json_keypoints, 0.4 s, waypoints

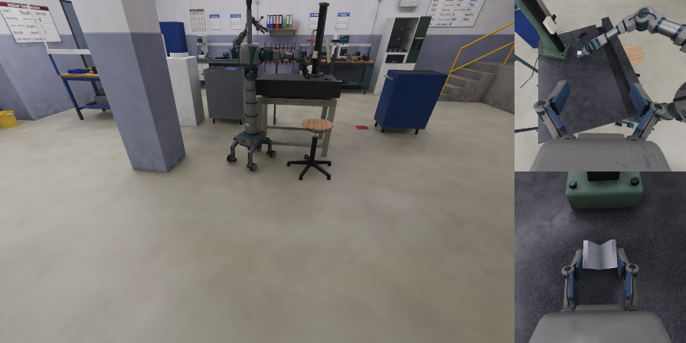R 758 -342 1007, 78 1 -62, 1 -100 -1, 49. L 425 93 1492, 23 -80 -56, -97 -20 -12, 96. Base. Camera -2042 -1620 1459, 68 51 -54, 60 -80 0
{"right": {"points": [663.7, -343.1, 1081.8, 757.6, -307.2, 1007.7, 758.1, -376.7, 1007.2]}, "left": {"points": [397.5, 188.4, 1558.7, 368.8, 81.4, 1484.7, 481.7, 104.3, 1498.8]}, "base": [0.0, 0.0, 0.000]}

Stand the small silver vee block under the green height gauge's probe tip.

{"right": {"points": [663.2, -343.1, 1083.1, 757.0, -298.0, 1009.0, 757.6, -385.6, 1008.2]}, "left": {"points": [396.8, 188.6, 1559.0, 368.2, 81.5, 1484.9, 481.0, 104.4, 1499.2]}}
